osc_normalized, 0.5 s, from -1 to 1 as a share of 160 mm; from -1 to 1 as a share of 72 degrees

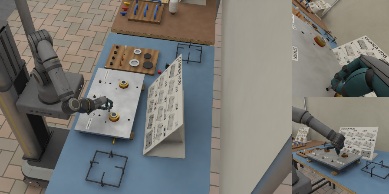R 404 -124 74, 28 24 -93, 66 66 37, 0, tips 14 36 103, 20 40 104, 5 52 107. Base. Camera 713 -1008 1229, -9 65 -76, 98 17 3

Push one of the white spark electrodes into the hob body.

[0.000, -0.002, -0.026, 0.000, 0.000, 0.000, 1.00, 0.008, 0.000, 0.006, 0.000, 0.000, 0.000, 0.000, 0.000, 0.000, 0.000, 0.000, 0.000]
